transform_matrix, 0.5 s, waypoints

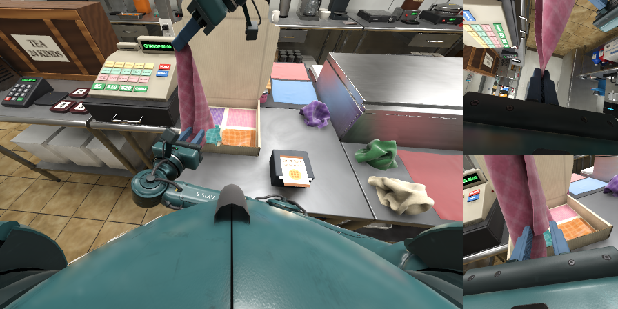R 438 109 173, 95 -26 -18, -27 -96 0, 30. L 499 113 382, 5 79 -62, -100 6 0, 2. Base. Head 0 52. Camera 104 0 496, 62 0 -79, 0 -100 0
right matrix: 0.173 -0.267 0.948 0.438 -0.047 -0.964 -0.263 0.109 0.984 0.001 -0.179 0.173; gripper: 0.030
left matrix: -0.035 -0.998 0.051 0.499 -0.615 0.062 0.786 0.113 -0.788 -0.004 -0.616 0.382; gripper: 0.002
base: 0.000 0.000 0.000
head: 0.001 0.908

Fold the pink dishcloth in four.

right matrix: 0.172 -0.267 0.948 0.448 -0.047 -0.964 -0.262 0.109 0.984 0.000 -0.179 0.172; gripper: 0.012
left matrix: -0.036 -0.998 0.052 0.499 -0.615 0.063 0.786 0.113 -0.788 -0.004 -0.616 0.382; gripper: 0.000
head: -0.002 0.906
